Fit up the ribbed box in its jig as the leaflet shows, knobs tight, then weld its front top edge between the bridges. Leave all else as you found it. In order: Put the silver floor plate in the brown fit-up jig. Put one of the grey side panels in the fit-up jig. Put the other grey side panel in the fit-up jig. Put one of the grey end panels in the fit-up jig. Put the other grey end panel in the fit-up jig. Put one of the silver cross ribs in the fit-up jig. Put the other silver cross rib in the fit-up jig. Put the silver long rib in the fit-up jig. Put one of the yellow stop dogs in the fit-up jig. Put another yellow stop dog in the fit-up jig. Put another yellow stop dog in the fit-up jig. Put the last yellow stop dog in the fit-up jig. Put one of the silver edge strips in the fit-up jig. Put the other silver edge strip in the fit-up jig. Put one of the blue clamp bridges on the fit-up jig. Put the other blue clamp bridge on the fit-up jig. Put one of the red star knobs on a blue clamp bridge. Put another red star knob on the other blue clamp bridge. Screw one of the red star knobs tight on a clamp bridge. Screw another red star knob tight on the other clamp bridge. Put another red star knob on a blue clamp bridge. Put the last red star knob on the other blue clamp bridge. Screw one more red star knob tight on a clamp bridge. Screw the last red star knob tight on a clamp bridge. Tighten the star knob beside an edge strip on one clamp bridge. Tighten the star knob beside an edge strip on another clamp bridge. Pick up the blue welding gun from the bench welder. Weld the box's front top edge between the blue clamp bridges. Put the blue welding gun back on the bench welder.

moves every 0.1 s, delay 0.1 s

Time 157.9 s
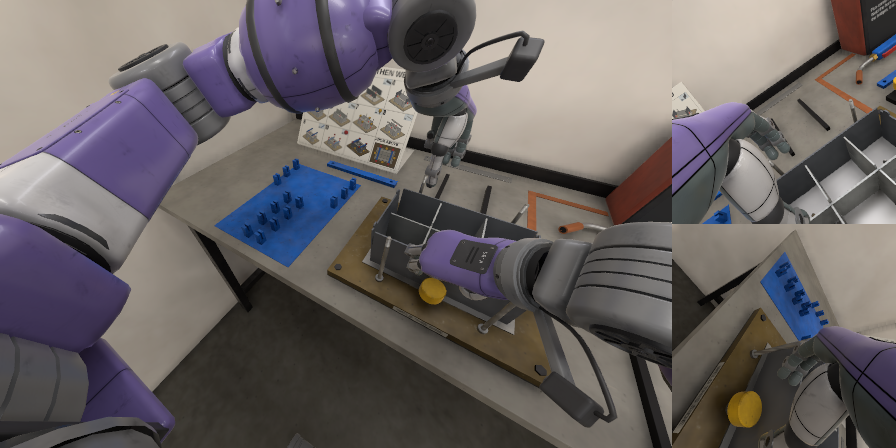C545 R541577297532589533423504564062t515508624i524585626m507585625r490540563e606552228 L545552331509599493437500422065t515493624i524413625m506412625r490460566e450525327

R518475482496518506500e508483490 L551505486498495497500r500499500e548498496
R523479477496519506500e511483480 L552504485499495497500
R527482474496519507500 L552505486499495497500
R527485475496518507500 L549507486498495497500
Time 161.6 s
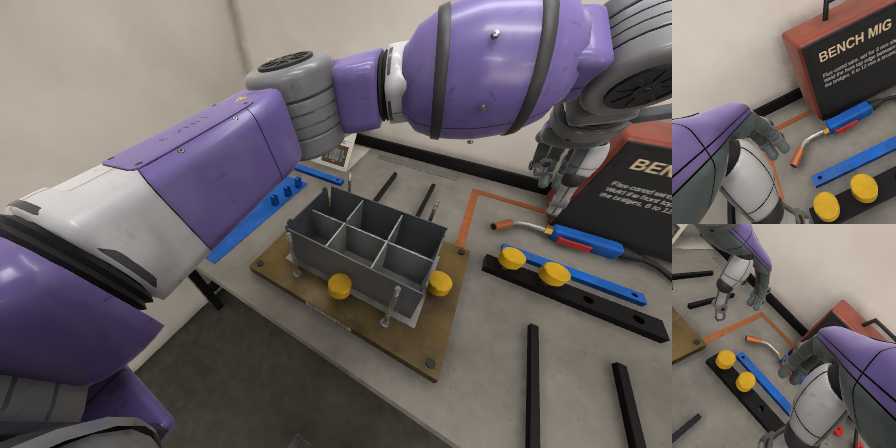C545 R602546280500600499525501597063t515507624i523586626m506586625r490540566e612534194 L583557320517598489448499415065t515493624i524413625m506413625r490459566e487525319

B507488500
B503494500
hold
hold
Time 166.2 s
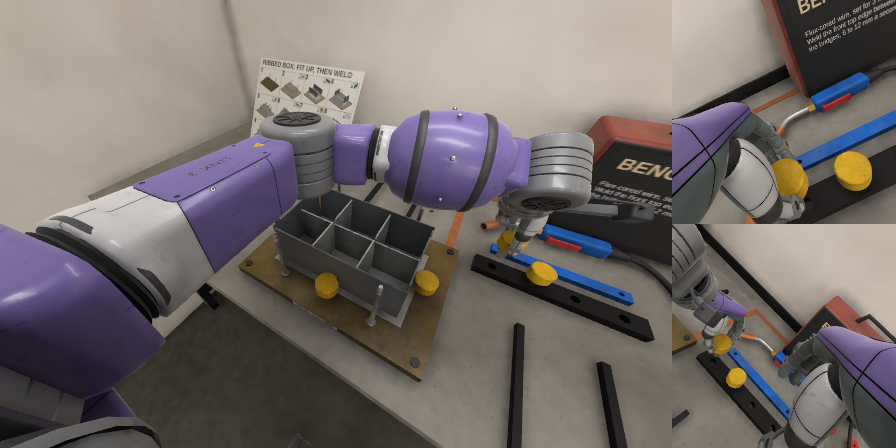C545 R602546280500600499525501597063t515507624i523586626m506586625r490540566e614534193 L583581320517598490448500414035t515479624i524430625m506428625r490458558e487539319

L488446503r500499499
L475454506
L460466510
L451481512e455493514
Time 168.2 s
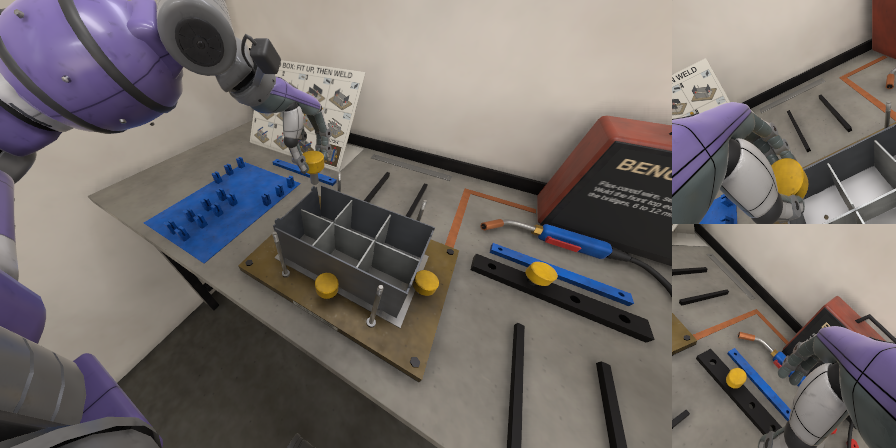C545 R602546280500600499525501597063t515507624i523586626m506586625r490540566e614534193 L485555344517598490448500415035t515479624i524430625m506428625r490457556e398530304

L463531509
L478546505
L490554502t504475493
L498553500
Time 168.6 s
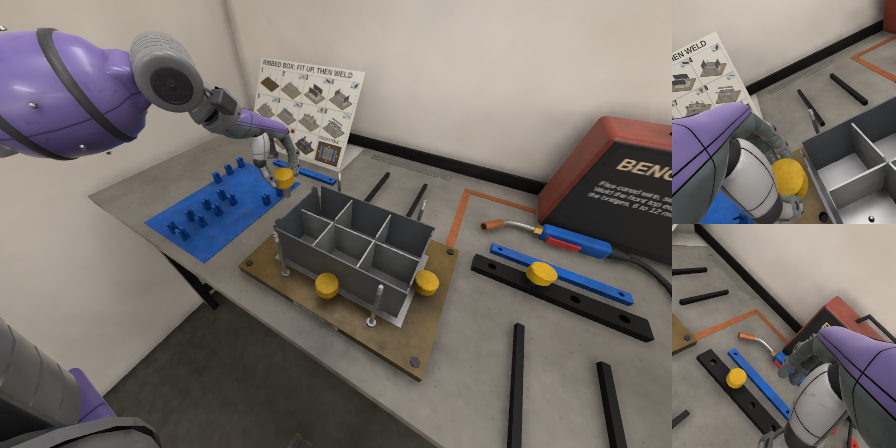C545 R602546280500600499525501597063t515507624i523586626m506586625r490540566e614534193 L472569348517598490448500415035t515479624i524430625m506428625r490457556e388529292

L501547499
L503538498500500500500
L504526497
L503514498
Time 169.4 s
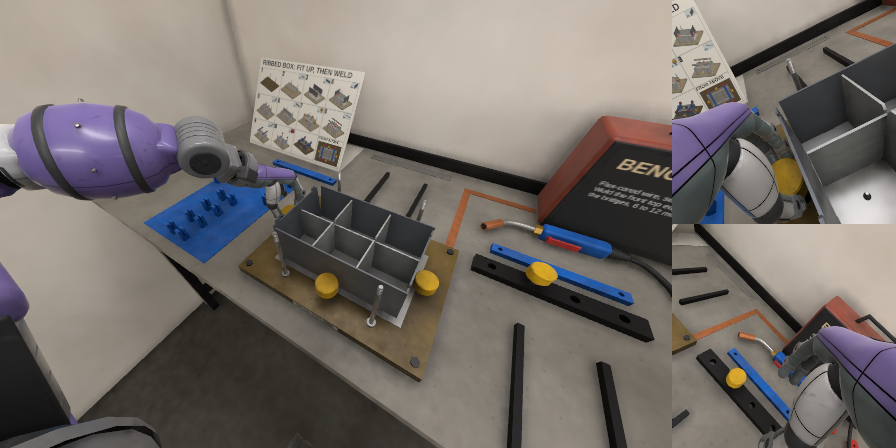C545 R602546280500600499525501597063t515507624i523586626m506586625r490540566e614534193 L473590347517598490448500415035t516479624i524430625m506429625r490457556e389531292

L500498499499500499500
L501498499497500496500
L501498500496500496500
L500499500498500497500
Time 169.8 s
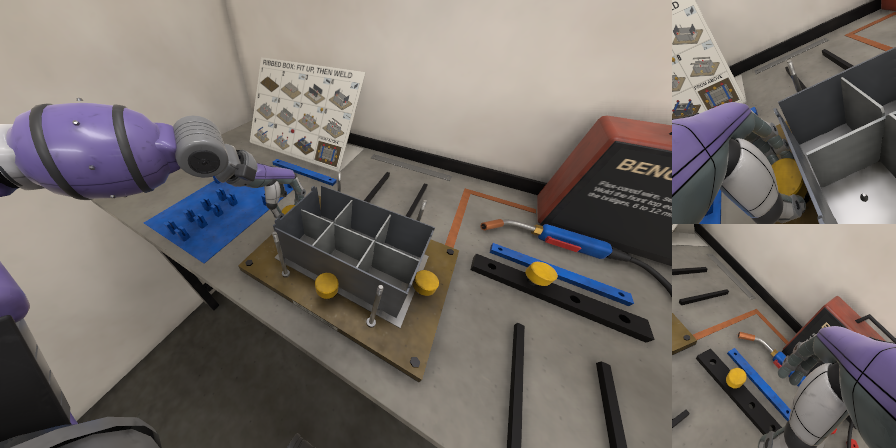C545 R602546280500600499525501597063t515507624i523586626m506586625r490540566e614534194 L474590346520597487448499415035t516479624i524430625m506428625r490457556e388530292

hold
L500499500500500500500
hold
hold
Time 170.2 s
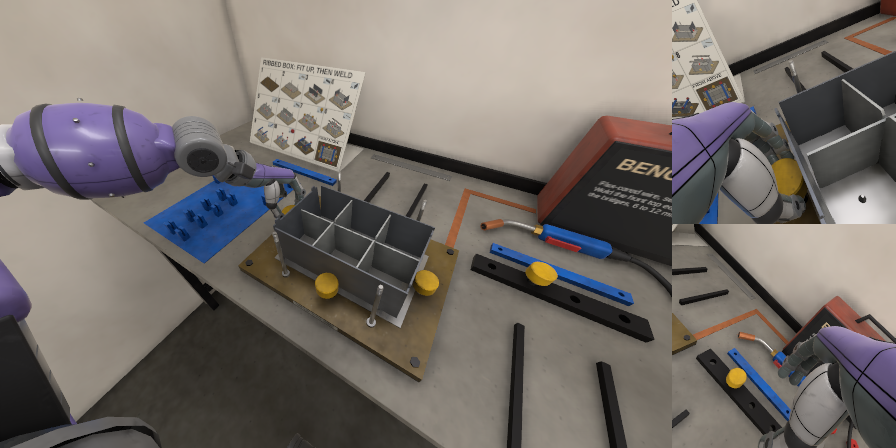C545 R602546280500600499525501597063t515507624i523586626m506586625r490540566e614534194 L474590347521597486448499415035t516479624i524430625m506428625r490457556e388530292

hold
L501499499
L503499498500500499500
L503500497
L502501498
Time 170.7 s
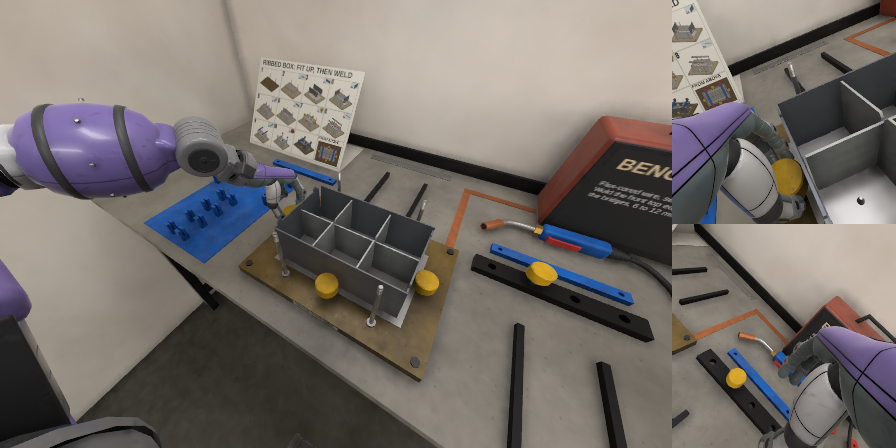C545 R602546280500600499525501597063t515507624i523586626m506586625r490540566e614534193 L474590346522597486448500415035t516479624i524430625m506428625r490457556e388530292

L501501500
L501502500
L500502500
L500503499
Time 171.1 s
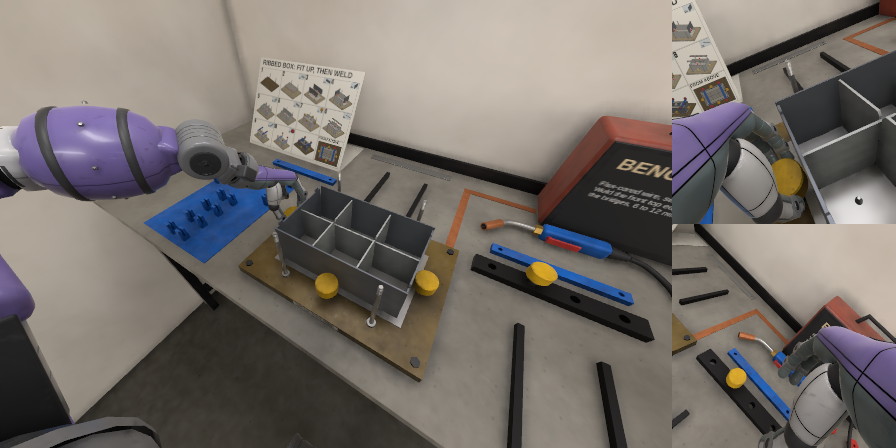C545 R602546280500600499525501597063t515507624i523586626m506586625r490540566e614534193 L475591346522597486448500415035t515479624i524430625m506428625r490457556e389531292

L500502499
L500502500
L500503500
hold
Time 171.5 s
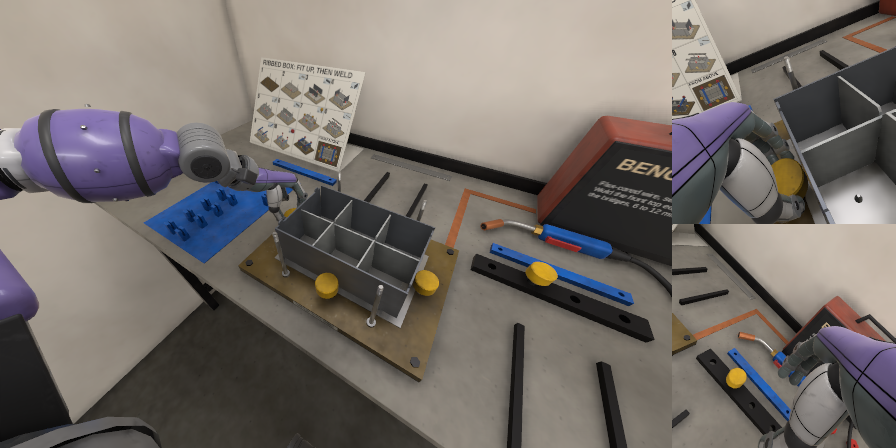C545 R602546280500600499525501597063t515507624i523586626m506586625r490540566e614534194 L475592346522597486448500415035t515479624i524430625m506428625r490457556e389531292

hold
L500501500
hold
hold
L499495500
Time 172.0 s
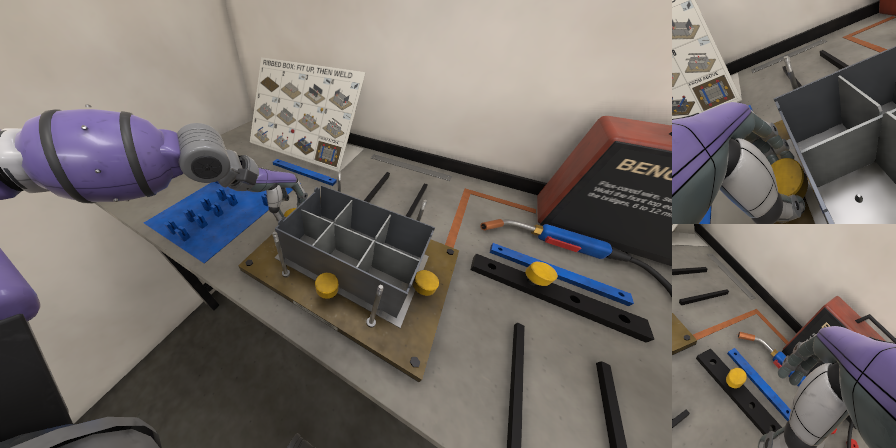C545 R602546280500600499525501597063t515507624i523586626m506586625r490540566e614534194 L475592346522597486448500415035t515479624i524430625m506428625r490457556e389531292

L498491501
L498491502501500500500
hold
hold
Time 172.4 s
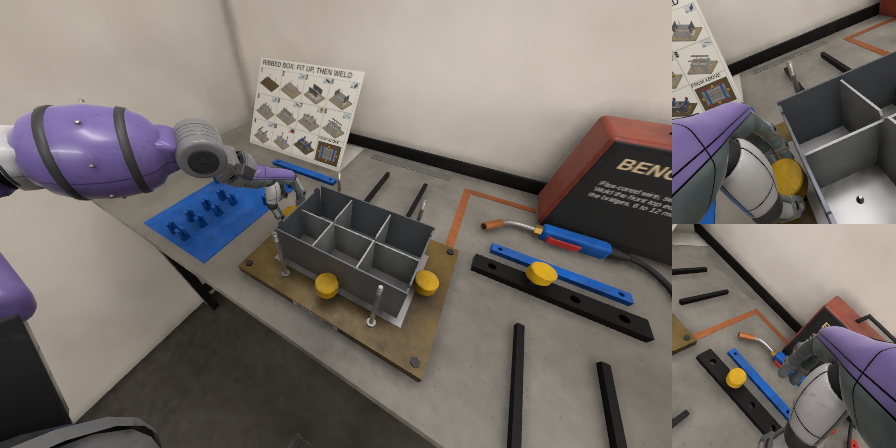C545 R602546280500600499525501597063t515507624i523586626m506586625r490540566e614534193 L474590346522597486448500415035t515479624i524430625m506428625r490457556e388530292

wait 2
L501499500
hold
L501500499
L501501499
L500502500
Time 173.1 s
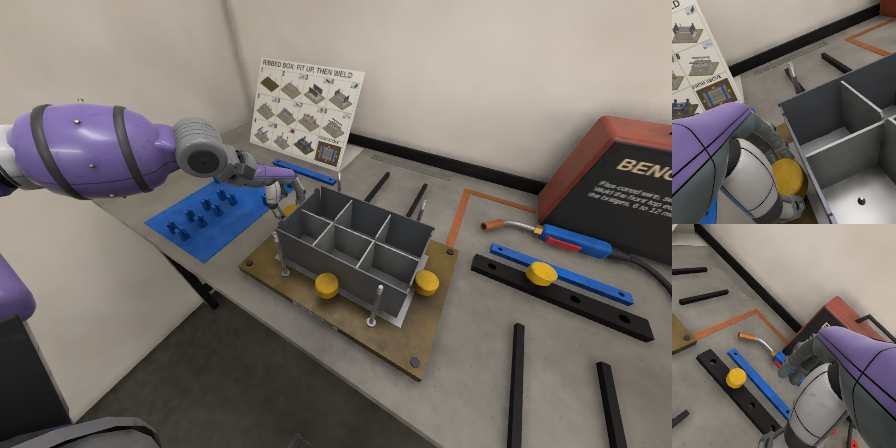C545 R602546280500600499525501597063t515507624i523586626m506586625r490540566e614534193 L474590346522597487448500415035t515479624i524430625m506428625r490457556e388530292

L500502500
L500503500
L500504499
L500504500
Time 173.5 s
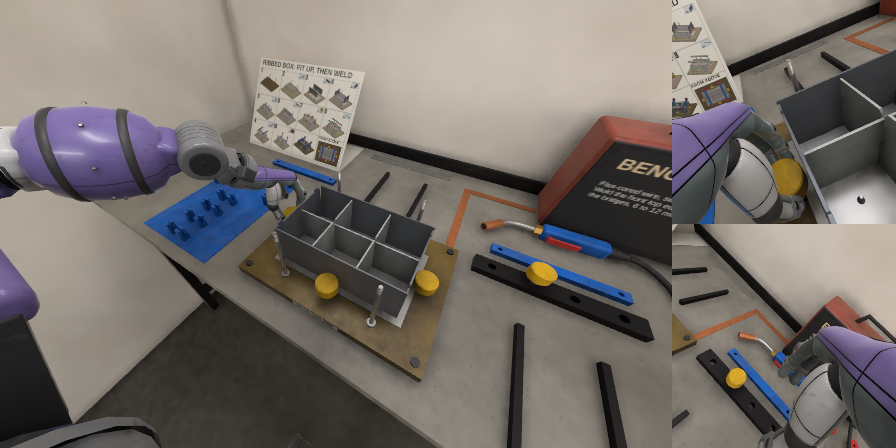C545 R602546280500600499525501597063t515507624i523586626m506586625r490540566e614534193 L474591346522597487448500415035t515479624i524430625m506428625r490457556e388531292

L500503500
L500502500
hold
hold
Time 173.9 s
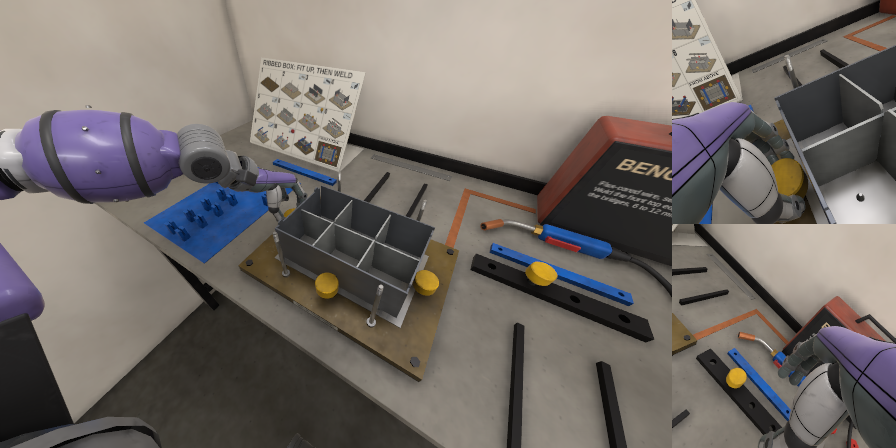C545 R602546280500600499525501597063t515507624i523586626m506586625r490540566e614534194 L474592346522597487448500415035t515479624i524430625m506429625r490457556e389531293

L500500501
hold
hold
hold
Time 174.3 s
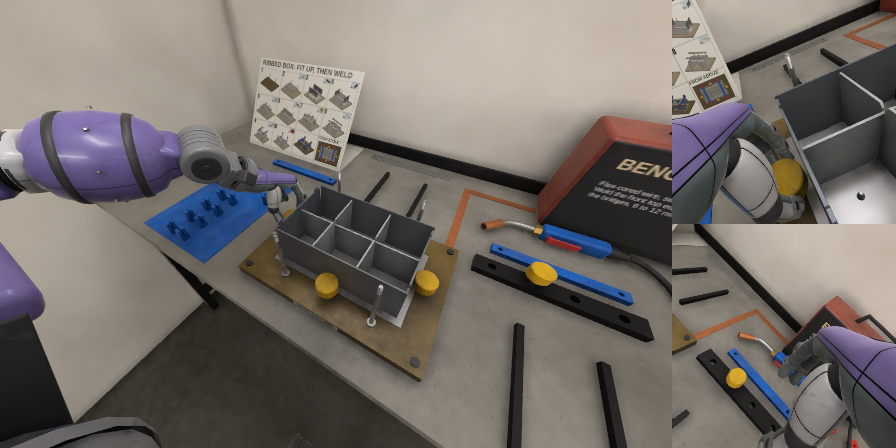C545 R602546280500600499525501597063t515507624i523586626m506586625r490540566e614534193 L474593346522597486448500415035t515479624i524430625m506429625r490457556e389531292

L501499500
L501502500
L500505500
L500507501m499512497
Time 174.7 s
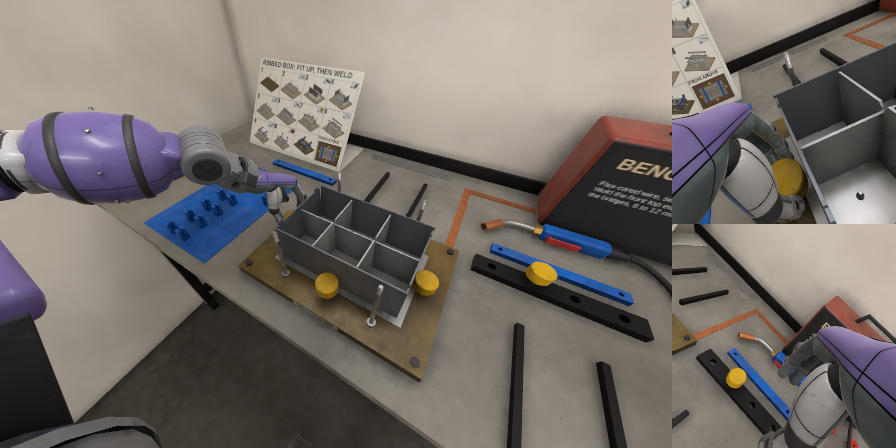C545 R602546280500600499525501597063t515507624i523586626m506586625r490540566e614534194 L474593346522597486448500415035t515479624i524430625m506429625r490457556e389531293

L500505501
L500502500
L500502500
hold
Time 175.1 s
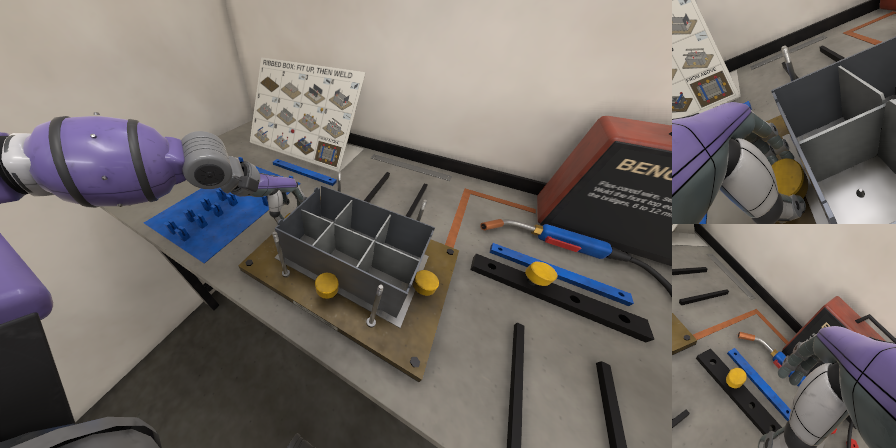C545 R602546280500600499525501597063t515507624i523586626m506586625r490540566e614534194 L474595346522597487448500415035t516479624i524430625m505429626r490457556e389531293

L500502500
hold
hold
L500501501
L500503501
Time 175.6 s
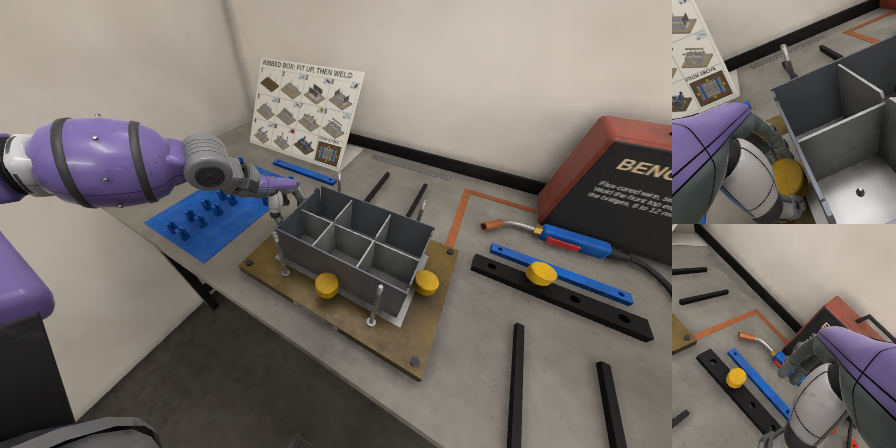C545 R602546280500600499525501597063t515507624i523586626m506586625r490540566e614534194 L474596346522597487448500415035t516479624i524430625m505429625r490457556e389531293

L500504500
L500505500
L500506500
hold
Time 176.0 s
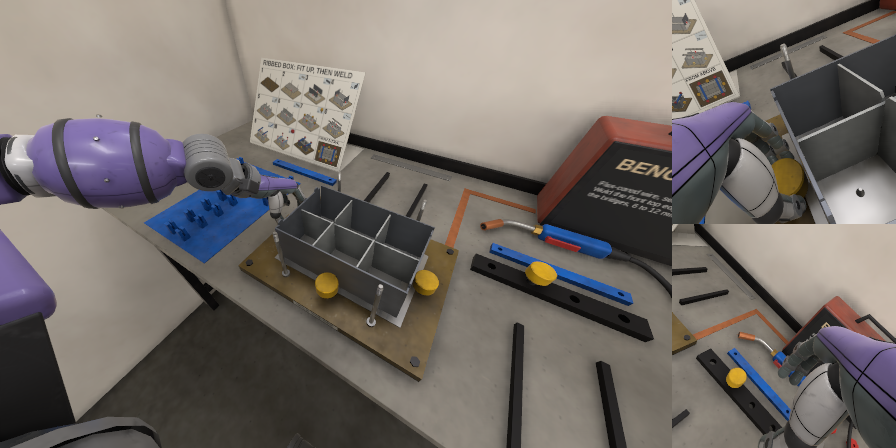C545 R602546280500600499525501597063t515507624i523586626m506586625r490540566e614534194 L475596346522597487448500415035t516480624i524430625m505429625r490457556e389531293

hold
L499506501t500474493
hold
hold
L500500501500500500500
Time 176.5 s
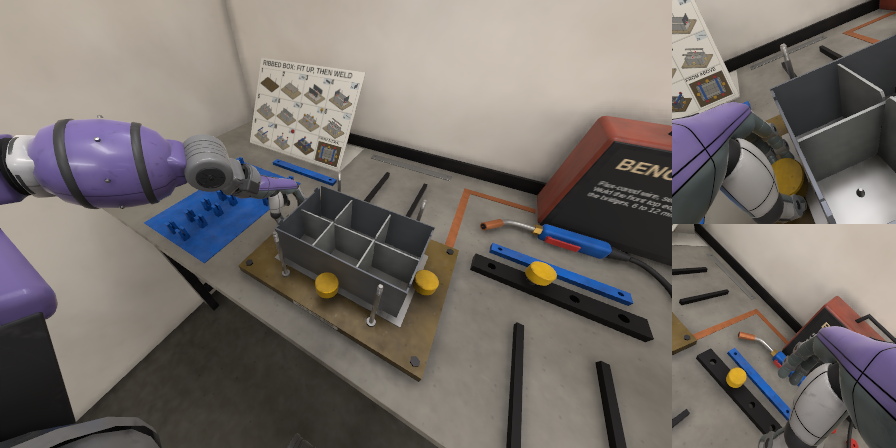C545 R602546280500600499525501597063t515507624i523586626m506586625r490540566e614534194 L475596347522597487448501415035t517480624i524430625m505429625r490457556e389532294

Lt499474493m501510497
hold
hold
hold
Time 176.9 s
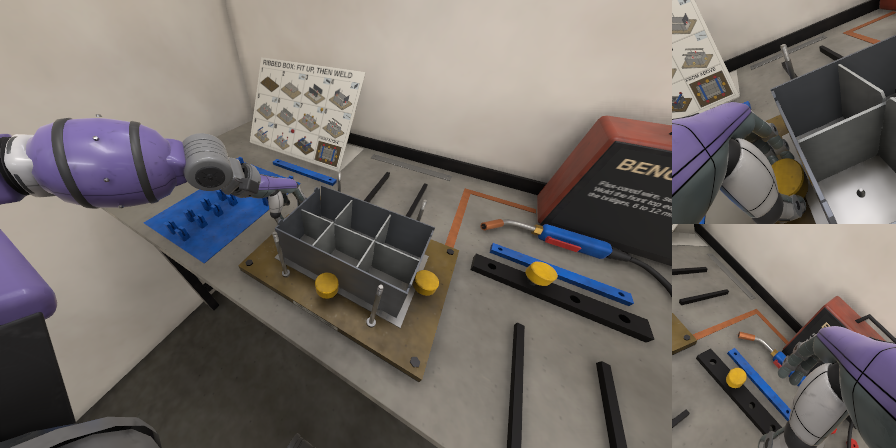C545 R602546280500600499525501597063t515507624i523586626m506586625r490540566e614534194 L474596346522597487448500415035t516480624i524430625m506429625r490457556e389531293

L500499500
hold
hold
hold
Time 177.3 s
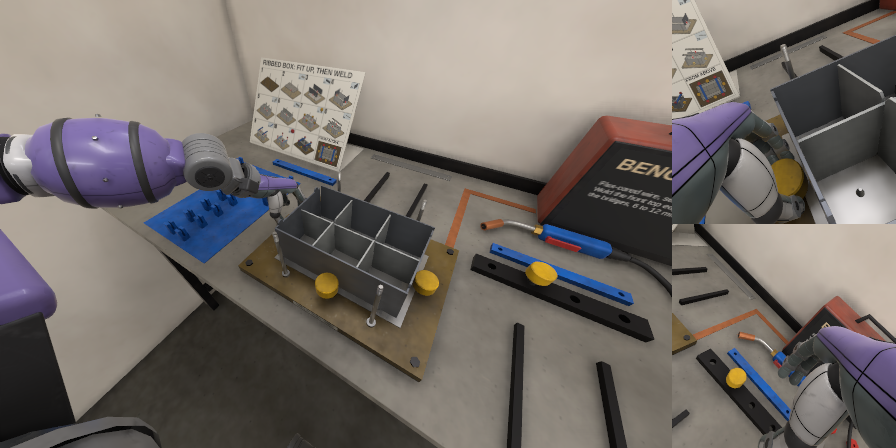C545 R602546280500600499525501597063t515507624i523586626m506586625r490540566e614534194 L474596346522597487448500415035t515480624i524430625m506429625r490457556e389531293

L500499500
hold
hold
Lm499512496
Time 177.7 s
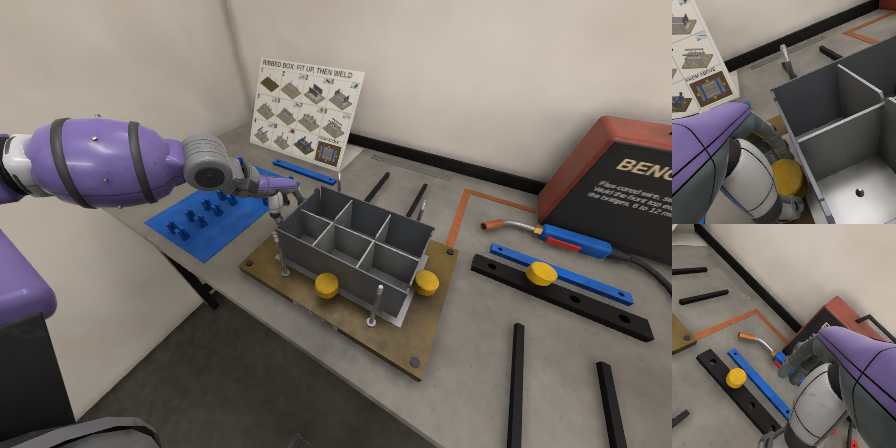C545 R602546280500600499525501597063t515507624i523586626m506586625r490540566e614534194 L474596346522597487448500415035t514479624i524430625m507428626r490457556e389531293

L500500500t502478495i499511497m499510497
L500503501t501491499i499505499m500504499
L499506501t500501500i500499500m501500500
L499507500499500500500m501498500
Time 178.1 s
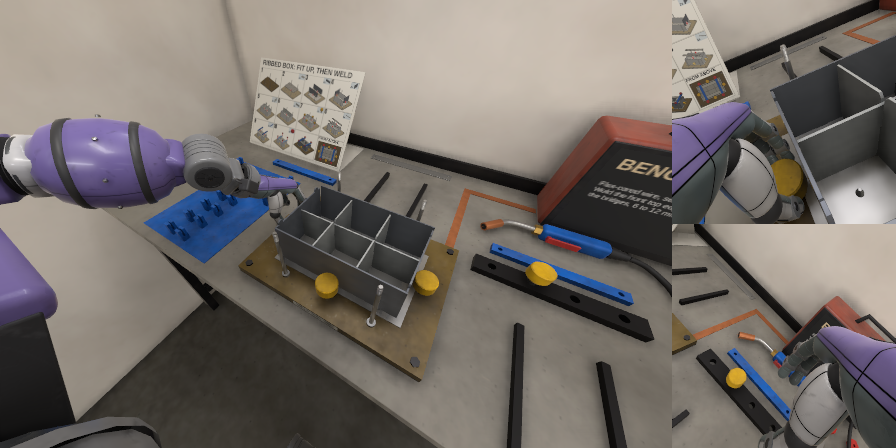C545 R602546280500600499525501597063t515507624i523586626m506586625r490540566e614534194 L475596346522597487448501415036t514480624i524430625m506429625r490457556e389531293

L499506500t499501500i500498500m500498500
Lt499501500i500498500m500497500
Lt499504500i500495500m500496500
Lt500509500i500489500m500491500r500502504
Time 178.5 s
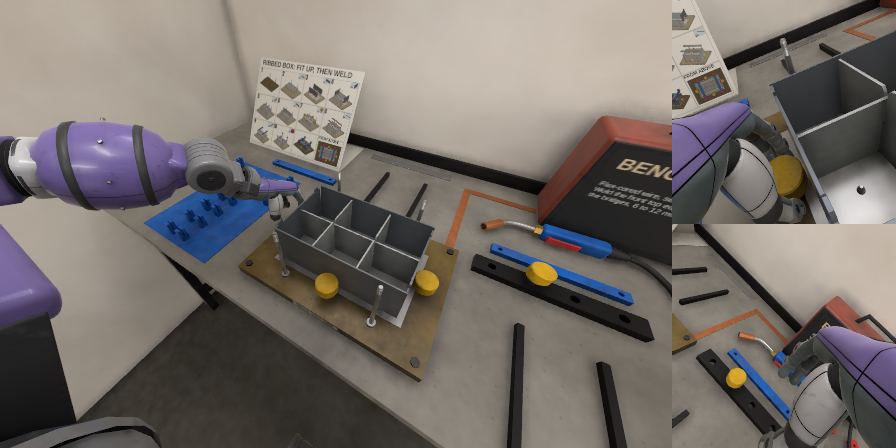C545 R602546280500600499525501597063t515507624i523586626m506586625r490540566e614534193 L474597346522597486448500415041t514483624i524428626m506426626r490457556e389532293

Lt501510500i500488500m500489500r500503506
Lt501507500r500502507
Lr500501506
Lr500500504
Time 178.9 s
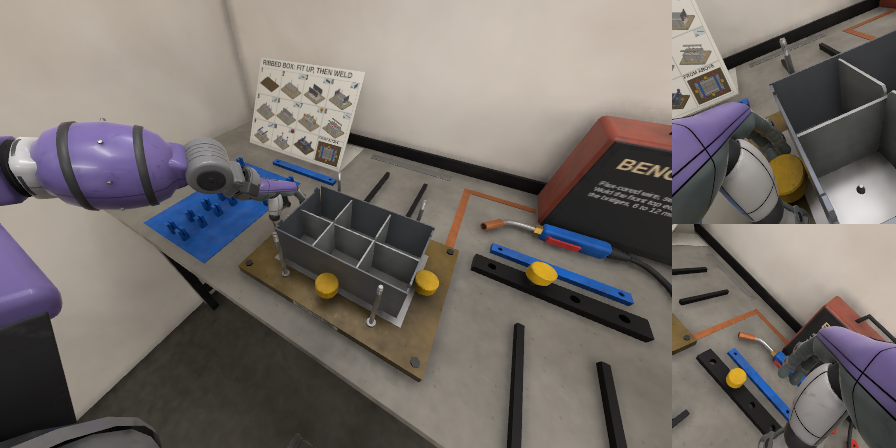C545 R602546280500600499525501597063t515507624i523586626m506586625r490540566e614534194 L474598346522597486448500415062t515492624i524415626m507415626r490460562e389532293

hold
hold
L500499500
L498494501
L496487503
